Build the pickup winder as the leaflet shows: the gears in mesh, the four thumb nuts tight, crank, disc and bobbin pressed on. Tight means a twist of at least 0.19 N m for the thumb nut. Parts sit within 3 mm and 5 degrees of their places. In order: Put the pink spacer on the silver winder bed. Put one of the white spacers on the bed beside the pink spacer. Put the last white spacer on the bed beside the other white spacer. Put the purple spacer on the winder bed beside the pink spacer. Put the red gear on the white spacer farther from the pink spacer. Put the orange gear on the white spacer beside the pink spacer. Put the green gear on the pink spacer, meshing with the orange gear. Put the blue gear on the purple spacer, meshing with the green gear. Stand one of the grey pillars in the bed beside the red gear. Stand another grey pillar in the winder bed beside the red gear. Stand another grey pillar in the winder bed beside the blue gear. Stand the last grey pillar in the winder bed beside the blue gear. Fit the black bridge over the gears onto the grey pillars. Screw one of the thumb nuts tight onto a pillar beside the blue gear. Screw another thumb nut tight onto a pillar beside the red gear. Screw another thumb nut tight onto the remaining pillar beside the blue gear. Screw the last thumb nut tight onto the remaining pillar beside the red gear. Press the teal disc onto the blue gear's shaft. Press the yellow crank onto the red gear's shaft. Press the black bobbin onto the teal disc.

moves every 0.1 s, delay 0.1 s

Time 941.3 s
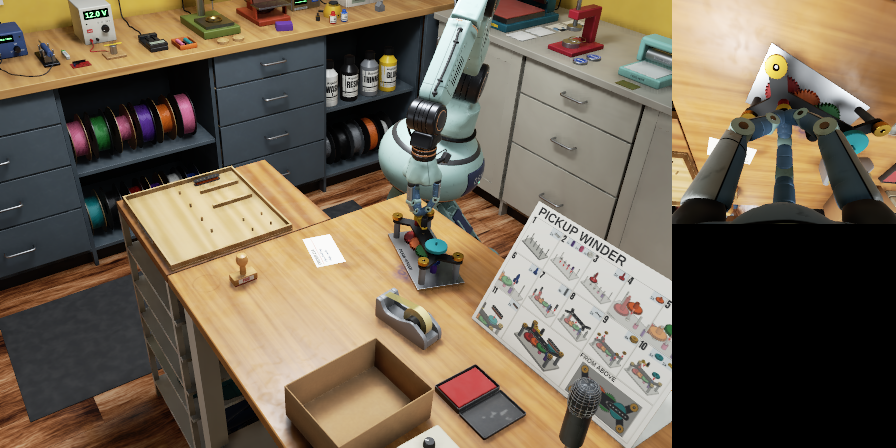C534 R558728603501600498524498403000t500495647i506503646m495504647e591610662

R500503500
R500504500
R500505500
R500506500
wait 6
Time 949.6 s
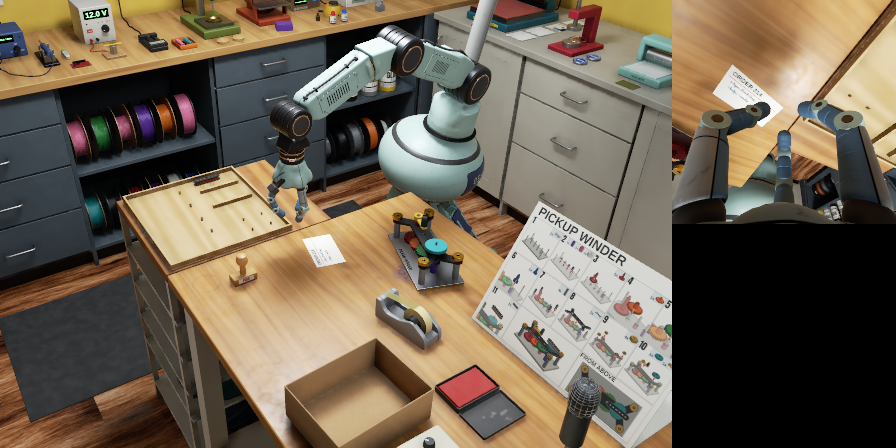C534 R479727600499600501445498583037t500474646i523513647m477514647e542643656

B476523500
B471527500
B467531500
B465534500
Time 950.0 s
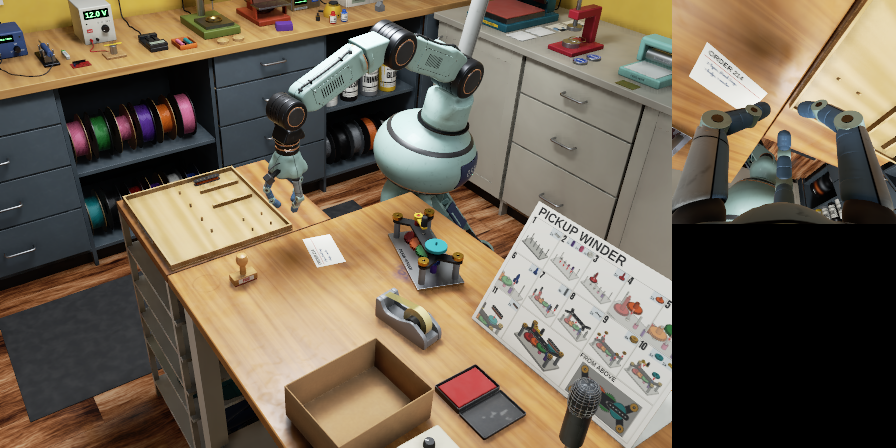C534 R475727612499600501445498583037t500474646i523513647m477514647e539643667

B463535500
B462535500
R500500499500501500500 B463535500
B465534500
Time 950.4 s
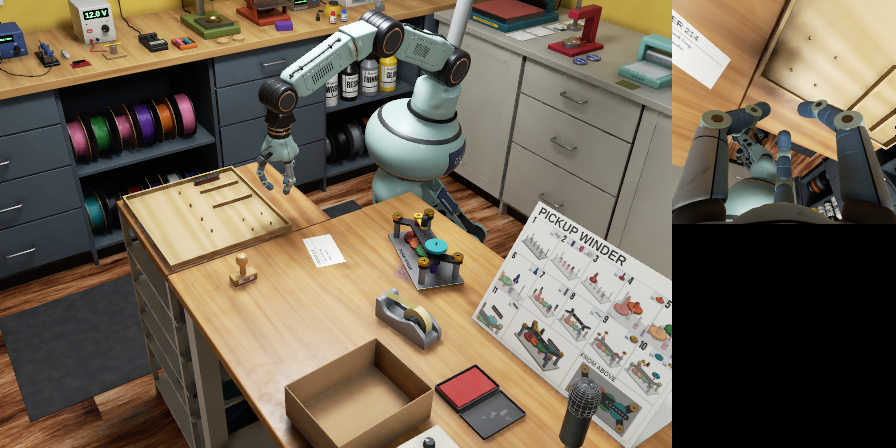C534 R467727636499600501445499583037t500474646i523513647m477514647e531643694

B467531500
B470528500
R499501499 B475523500
B480519500
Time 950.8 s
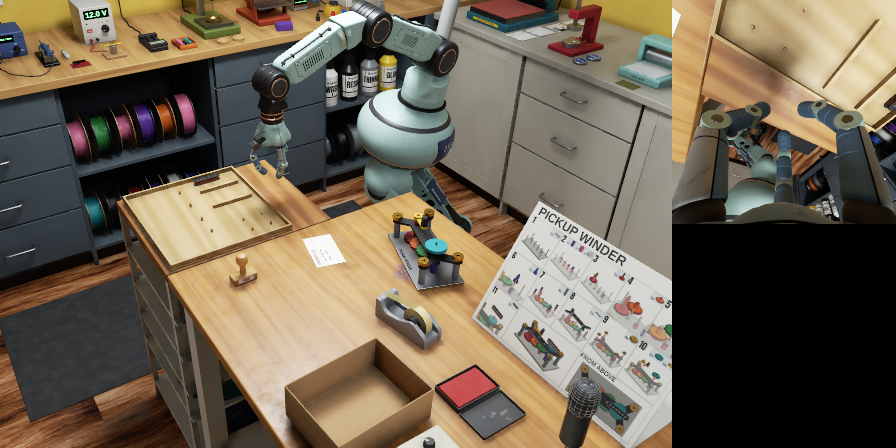C534 R462727653499600501445499584037t500474646i523513647m477514647e527643707

B487513500
B493507500
B495502500
B488498500
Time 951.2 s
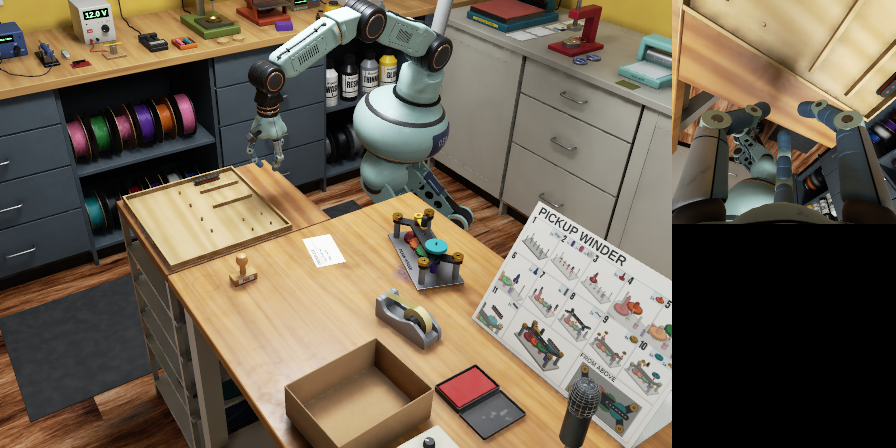C534 R460727661499600501445499584037t500474646i523513647m477514647e524644716

B475496500
B462495500
B451494500
B443493500
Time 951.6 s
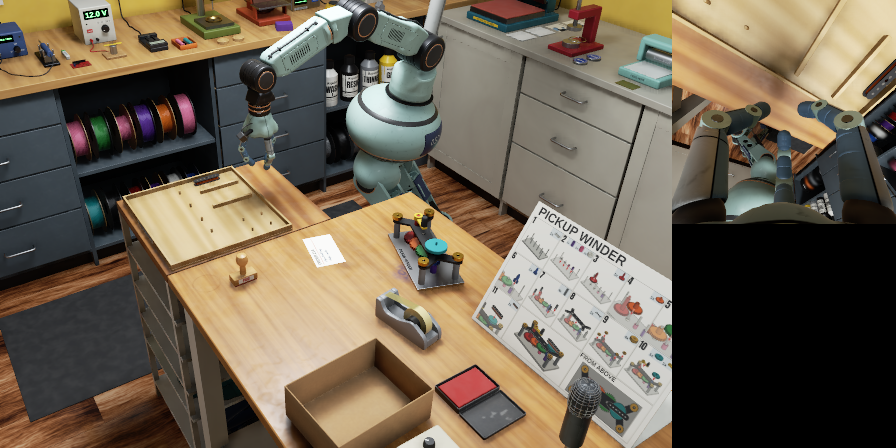C534 R451727664499600501445498584037t500474646i523513647m477514647e515644719

B439492500
B439492500
B443493500
B450494500
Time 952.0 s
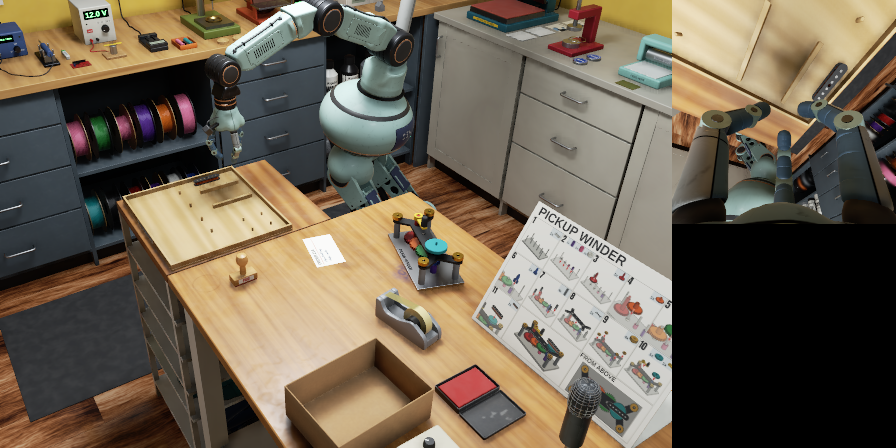C534 R424727675499600501445499584037t500474646i523513647m477514647e486644732

B460495500
B471496500
B484498500
hold
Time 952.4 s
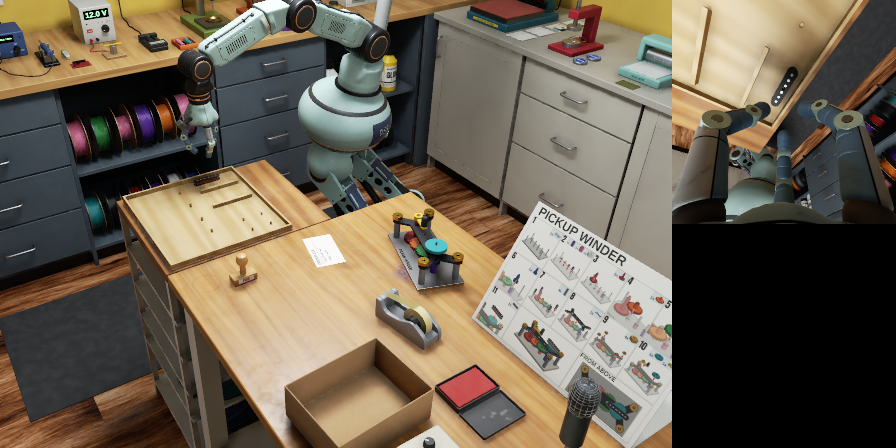C534 R408727682499600501445499584037t500474646i523513647m477514647e473644737

hold
hold
hold
hold
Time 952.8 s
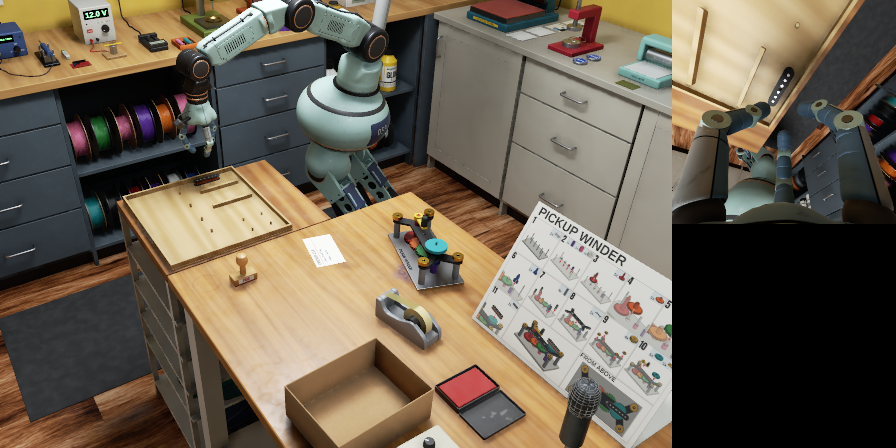C534 R409727682499600501445498584037t500474646i523513647m477514647e473644737

hold
hold
R500506499
R500514499
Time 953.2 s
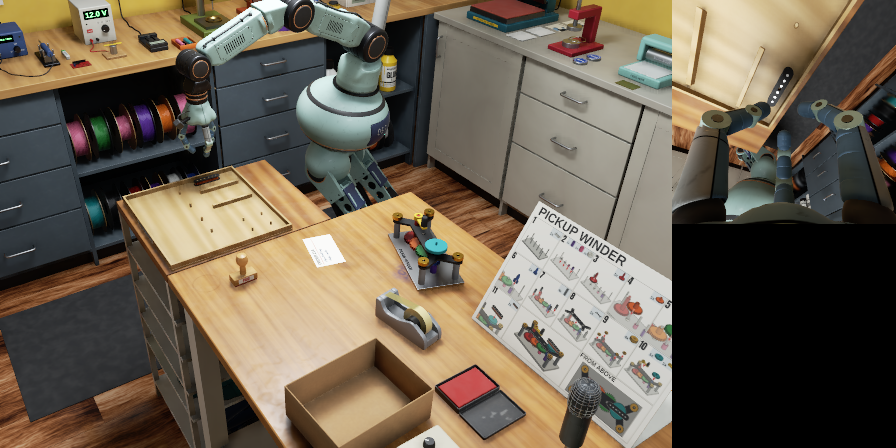C534 R409727682499600501445499584037t500474646i523513647m477514647e473644737

R500524498
R500530496
R500533495
R499531496
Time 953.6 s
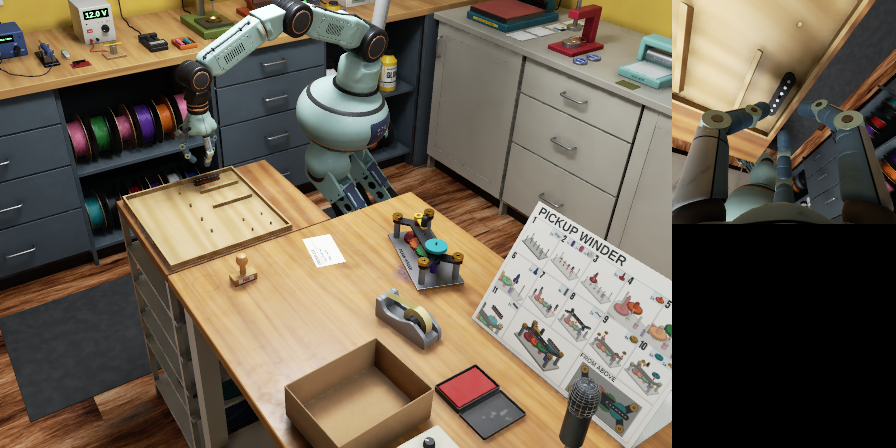C534 R409736681499600501445499584037t500474646i523513647m477514647e472648735

R499519498
R500506499
hold
hold
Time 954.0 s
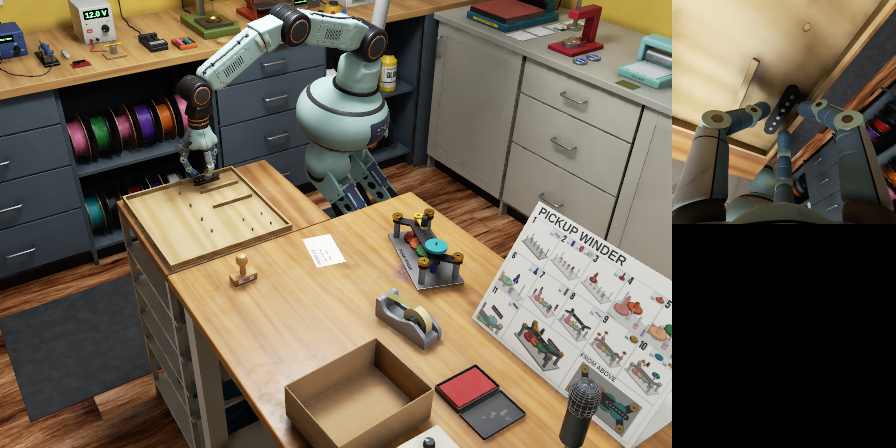C534 R409745679499600501445499584037t500474646i523513647m477514647e471653733

hold
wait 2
R501501500
R502502500
R502502501
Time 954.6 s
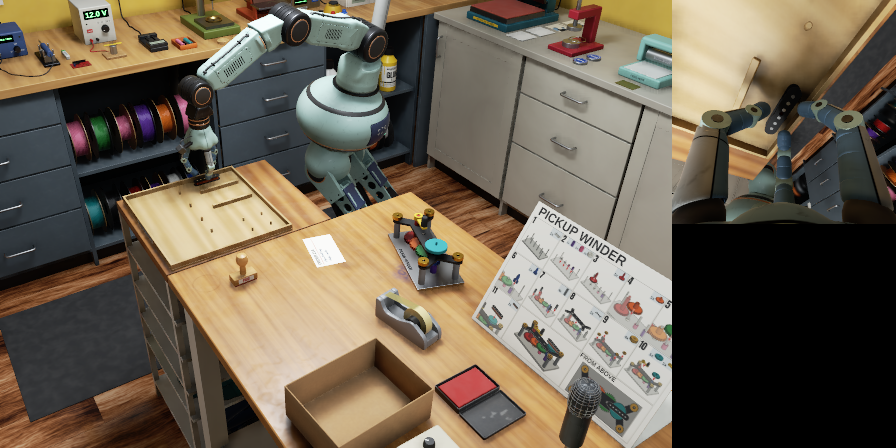C534 R409745680499600501445499584037t500474646i523513647m477514647e471653733

R502502501
R501502501
R500503500
R500503500
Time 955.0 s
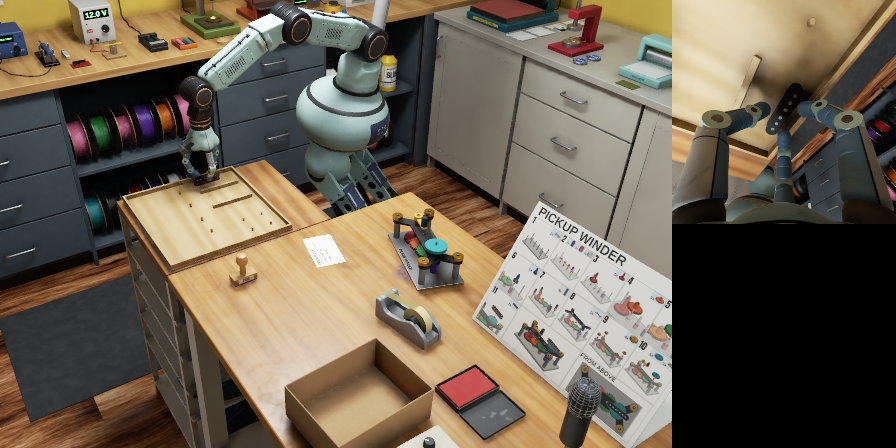C534 R410746680499600501445499584037t500474646i523513647m477514647e471653733

R501503500
hold
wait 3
R501500499
R502500497
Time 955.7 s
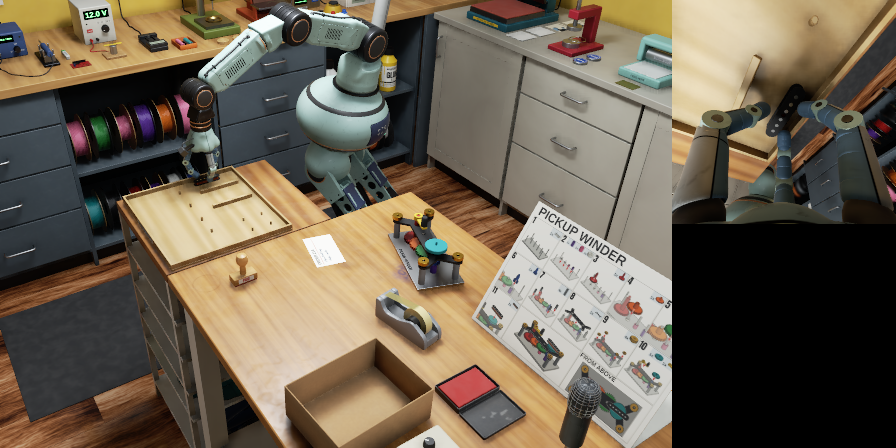C534 R410747680499600501445499584037t500474646i523513647m477514647e471653733

R502500496
R502500496
R503500497
R503500497
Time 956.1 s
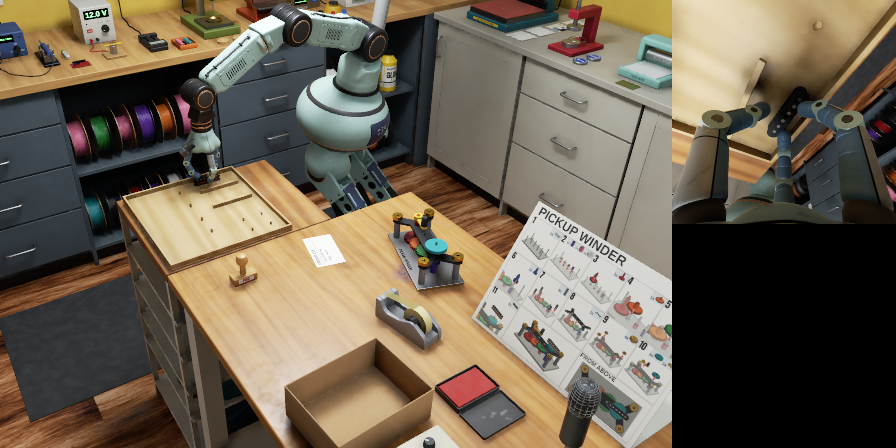C534 R411747678499600501445499584037t500474646i523513647m477514647e472653732

R503500496
hold
hold
hold
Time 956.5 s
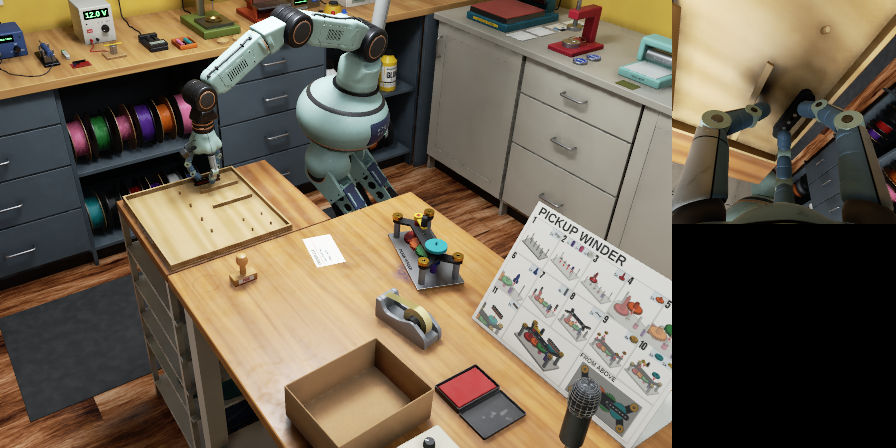C534 R412747677499600501445498584037t500474646i523513647m477514647e472653732

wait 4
R499499501
R499498502
R498498503
R497499504
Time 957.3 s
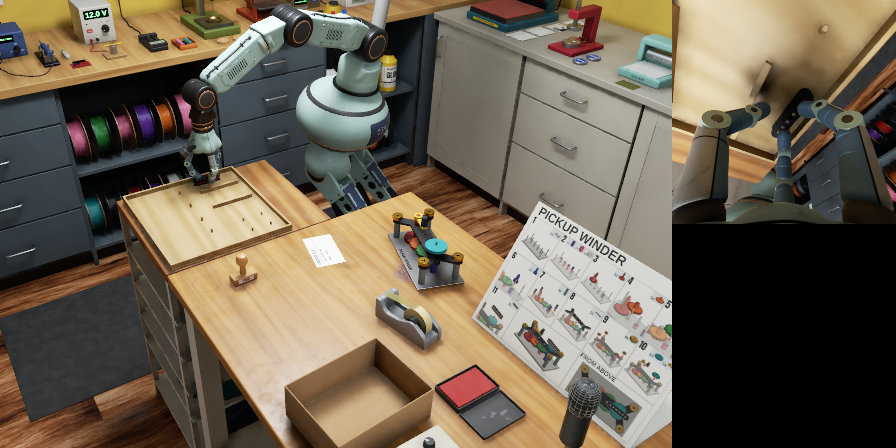C534 R411746678499600501445499584037t500474646i523513647m477514647e472653732

R496500505
R497500504
R498501503
R499503501
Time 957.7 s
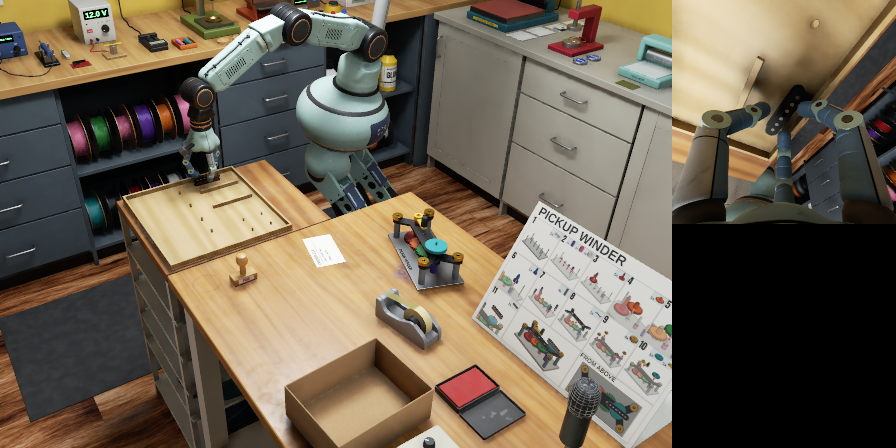C534 R410746679499600501445499584037t500474646i523513647m477514647e471653733

R499504501
R499504501
hold
hold
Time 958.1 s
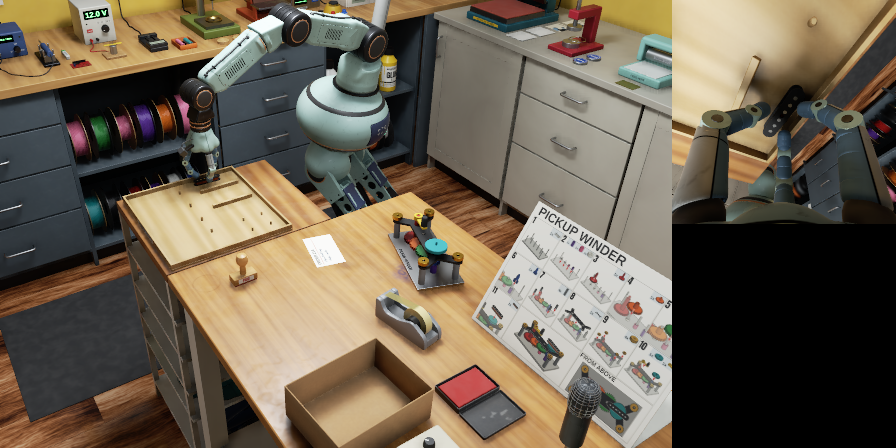C534 R409747680499600501445499584036t500474646i523512646m477514647e471653733

hold
Ri500502501
hold
Ri501502501
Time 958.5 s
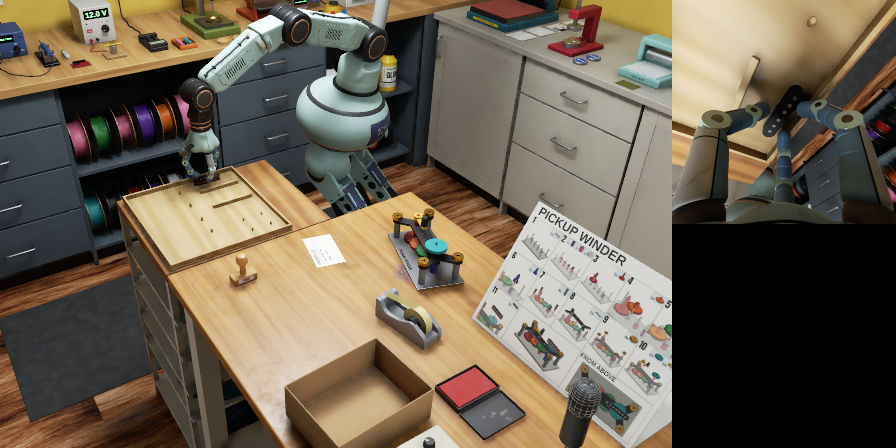C534 R409747680498600501445498584036t500474646i522513646m477514647e471653733

hold
hold
Ri501501501
hold
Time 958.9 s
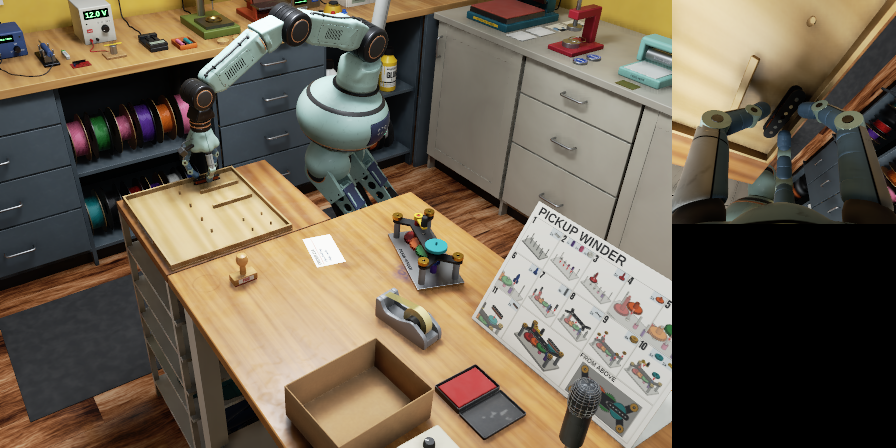C534 R409747680498600501445498584037t500474646i523514646m477514647e471653733

R501502499
R502502498
R502502497i502499501
R503503497
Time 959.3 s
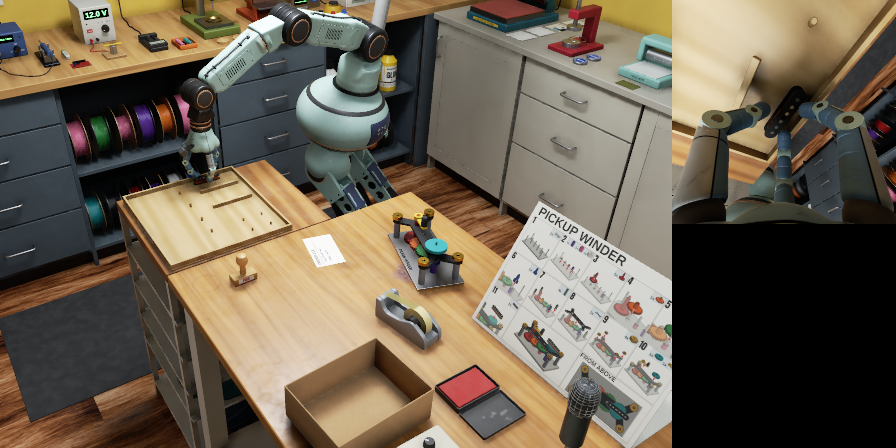C534 R410747679498600501445498584037t500474646i523514647m477514647e471653733

R503503496i501499501
R503503496
R503503496i501498501
R503503497i502498501
